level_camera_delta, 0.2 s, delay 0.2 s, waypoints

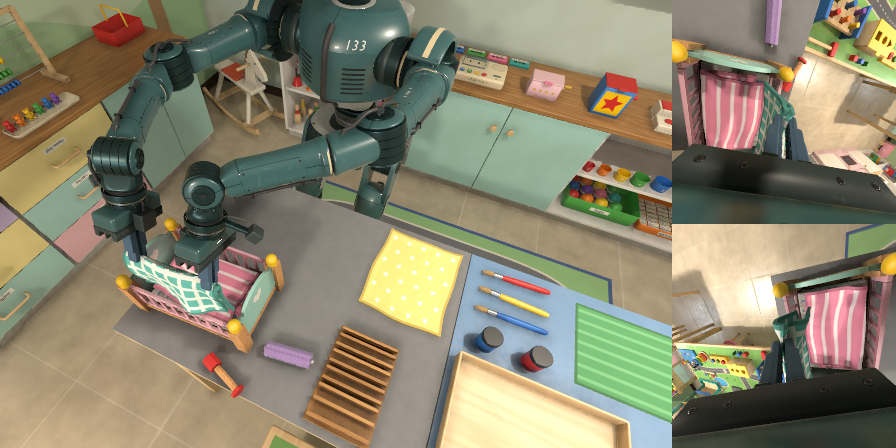R -374 602 354, -13 93 -34, 32 36 88, 6. L -221 603 297, -14 93 -34, -33 -37 -87, 6. Base. Camera 846, 3 81 59, 100 -4 0

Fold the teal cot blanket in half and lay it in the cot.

R491536484500500501500 L495536483499500499499 B500500500
